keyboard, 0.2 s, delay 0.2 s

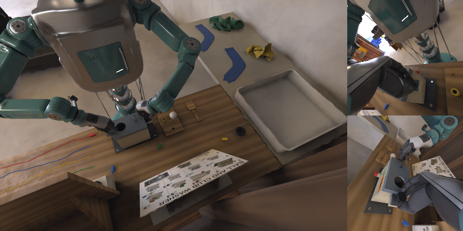R -315 689 334, -1 100 0, 100 1 -3, 22, tips 14 28 124, 24 66 125, 7 65 124. L -130 690 414, -1 100 0, 92 0 -38, 22, tips 15 -29 124, 23 -66 125, 6 -65 125. Base. Camera 863, 0 86 51, 100 0 0

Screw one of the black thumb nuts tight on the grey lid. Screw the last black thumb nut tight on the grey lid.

R> a1 e23 x15 thumb 2 1 1 L> a1 e23 x15
